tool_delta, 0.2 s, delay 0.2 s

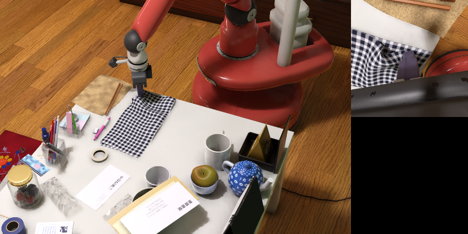R -152 1173 1339, 0 100 -1, -11 1 99, 0. Camera 1188, -2 69 72, 100 2 0

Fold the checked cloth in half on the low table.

R500501489499500508500
